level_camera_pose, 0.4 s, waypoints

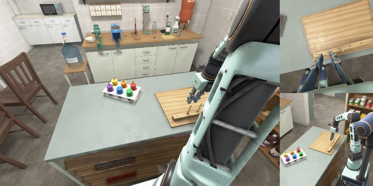R 296 476 474, -4 99 16, 97 0 23, 28. Base. Camera 644, 0 67 74, 100 0 0
R574619369496599516597500523028 B500500500

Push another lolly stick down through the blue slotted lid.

R575631368496599516597500523028
